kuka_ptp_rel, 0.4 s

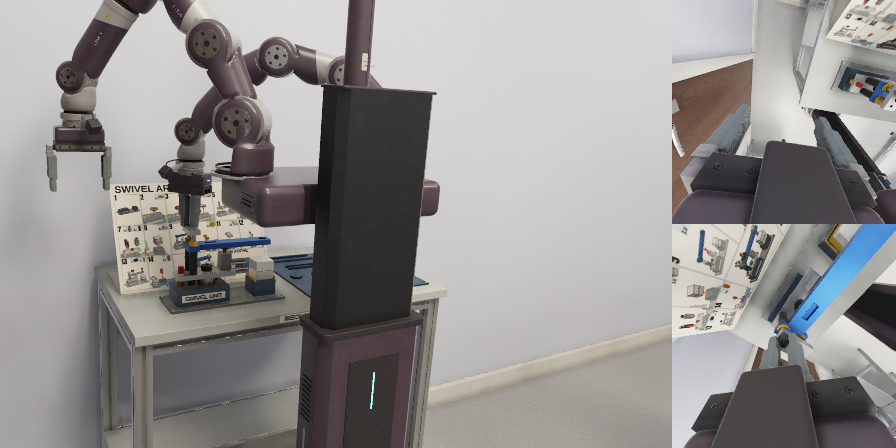R joints -58 48 19 73 0 41 103, 315 221 205, 0 0 -100, -71 -71 0, 14. L joints 54 23 5 117 -1 34 -53, 268 475 312, 0 1 -100, 0 -100 -1, 94. Torso joints 855. Base. Camera -1060 650 551, 83 -52 -23, -51 -86 7

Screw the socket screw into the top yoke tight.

R: PTP_REL {A1 -0.07, A2 -0.12, A3 0.26, A4 -0.25, A5 -0.27, A6 0.13, A7 -50.67}
